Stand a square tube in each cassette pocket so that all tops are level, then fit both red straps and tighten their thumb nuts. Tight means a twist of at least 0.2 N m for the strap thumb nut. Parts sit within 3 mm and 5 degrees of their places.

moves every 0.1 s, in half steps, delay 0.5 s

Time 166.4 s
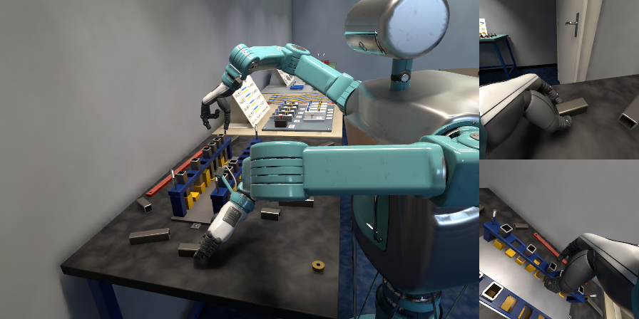C523 R476571485500600500405500531028t515517624i515576625m506544574e546531534 L467622398437577510516500599015t516474624i516433624m506457573e512554357

Lt500494500
Lt500494500
hold
Lt500499500
Lt501489496i501512497m500500499
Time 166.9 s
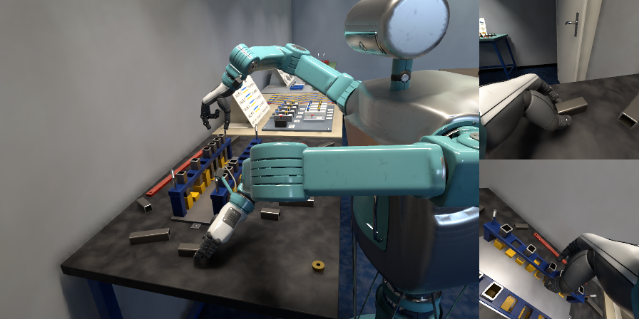C523 R476571485500600500405500531028t515517624i515576625m506544574e546531534 L467623398436577511516500599016t515475625i515431626m506456574e512555357

Lt502478491i503524493m500500497
Lt503470486i504531488
Lt503471487i505530488m500500497
Lm500500497
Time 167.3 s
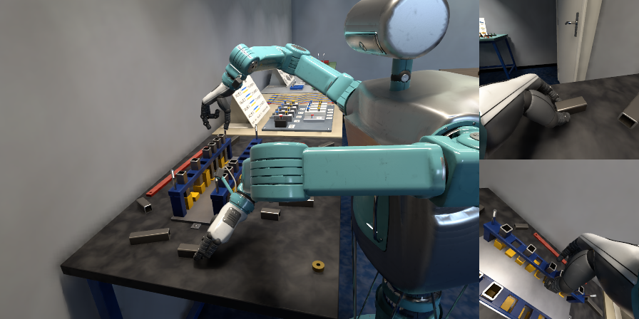C523 R476571485500600500405500531028t515517624i515576625m506544574e546531534 L467623398436577511517500599011t515469625i515430625m506456574e512555357

Lt509473488i495529487m500500497
Li504529488m500500497
hold
Li505528489m500500497
